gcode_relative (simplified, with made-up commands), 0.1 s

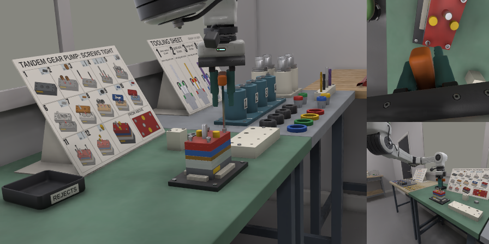R 621 -262 997, 1 0 -100, 100 -1 1, 21. Base. Camera 612 724 1169, 10 -97 -21, -99 -8 -6

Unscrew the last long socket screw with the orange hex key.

G91 G1 X0.0 Y0.0 Z0.0 A0.0 B0.2 C12.4 S0.1
